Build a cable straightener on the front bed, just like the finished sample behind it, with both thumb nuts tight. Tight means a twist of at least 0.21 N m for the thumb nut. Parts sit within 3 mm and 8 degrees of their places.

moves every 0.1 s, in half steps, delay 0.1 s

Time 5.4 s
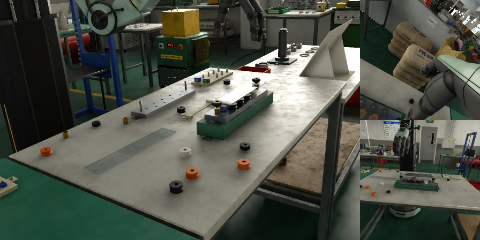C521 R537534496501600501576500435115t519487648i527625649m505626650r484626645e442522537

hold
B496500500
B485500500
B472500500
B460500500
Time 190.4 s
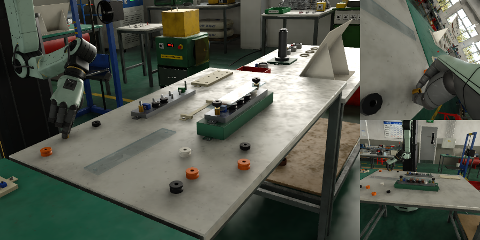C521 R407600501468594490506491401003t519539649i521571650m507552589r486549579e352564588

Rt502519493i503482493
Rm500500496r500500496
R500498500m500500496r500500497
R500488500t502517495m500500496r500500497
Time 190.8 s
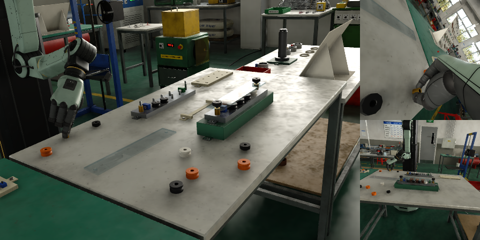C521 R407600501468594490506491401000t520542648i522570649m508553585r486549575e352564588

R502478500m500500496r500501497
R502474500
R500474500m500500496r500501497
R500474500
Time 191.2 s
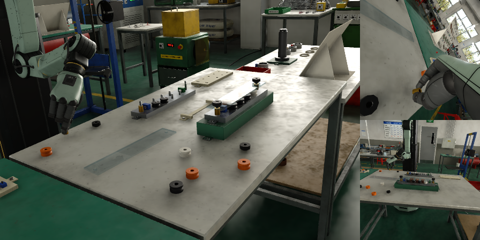C521 R407596501468594489506491401000t519542648i522570649m508553580r486550572e352564587

R500476500m500500497r500501497
R500484500t503517494m500501498
hold
Rm500501499r500501499
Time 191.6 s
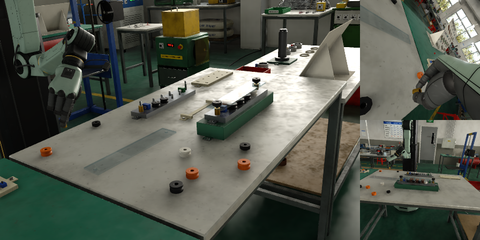C521 R407592501468594490506491401001t519542648i522570649m508553577r486551568e353564587

hold
R502498502
R509486507
R516472514500498500500
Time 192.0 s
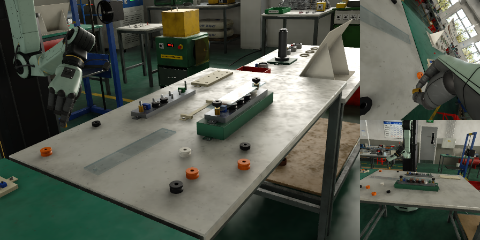C521 R407591501468594490506491401001t520542648i522570649m508554576r486552567e354564586

R523460524500494500500
R532454533500494500500
R551468542502490502500
R570488552502484502500
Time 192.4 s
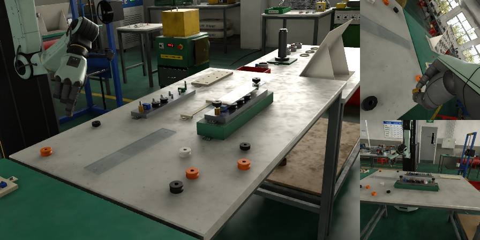C521 R412583506468594488510490401001t520542648i522570649m508554576r486552567e356564584

R579498555502482500500
R581500553502480500500
R579500553502480500500
R579500553502482500500
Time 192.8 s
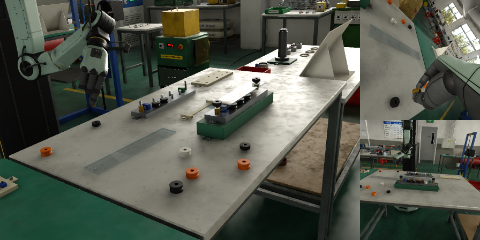C521 R429582517469594484523491403001t520542648i522570649m508554576r486552567e361565580

R573502558504482500500
R570502564504482498500
R566500569502482498500
R565500571502482500500
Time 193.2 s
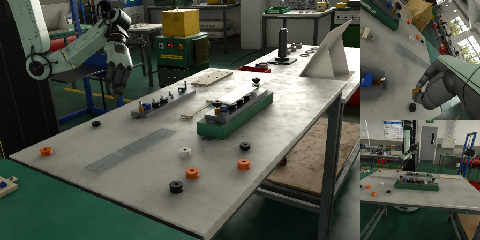C521 R445582530472594480536491407001t520542648i522570649m508554576r486552567e369565579

R563502573502480500500
R563502573504480500500
R563500571504482498500
R561500574502482498500
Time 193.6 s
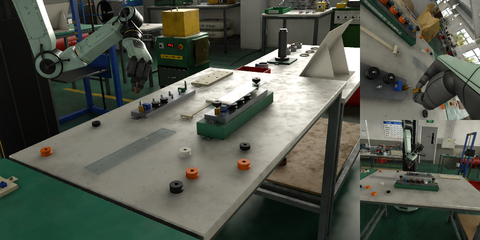C521 R459582546475594477549492413001t520542648i522570649m508554576r486552567e377564581

R561502574502482500500
R561500574502482500500
R561500574502482500500
R559500574502480498500
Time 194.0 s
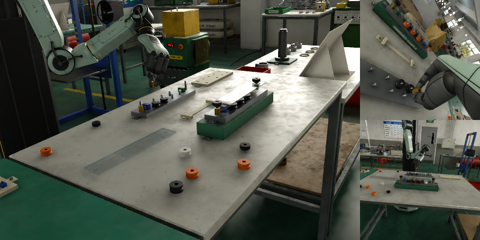C521 R473582563478594474561492421001t520542648i522570649m508554576r486552567e386562585

R559500574504480498500
R559500574504482500500
R559500572502482500500
R558502570502482498500
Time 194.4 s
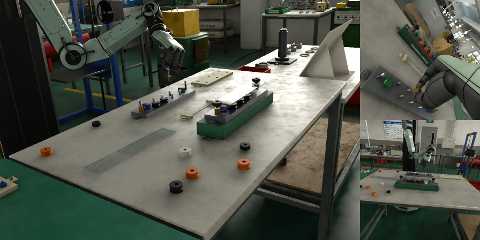C521 R487582579482594472571493430001t520542648i522570649m508554576r486552567e395559590

R553502560502486498500
R544502547502490498500
R525512527
R509520507
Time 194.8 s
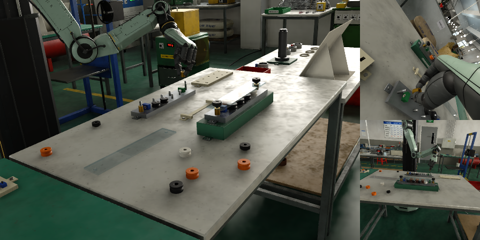C521 R499582593485594470578493438001t520542648i522570649m508554576r486552567e404555596

R502518500
R500512498
hold
hold
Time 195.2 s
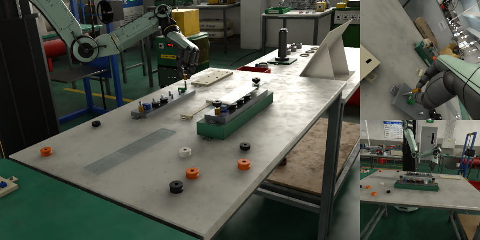C521 R500586594486595471579493439001t520542648i522570649m508554576r486552567e404555596

hold
R498502500
R496504500
R498506500
hold
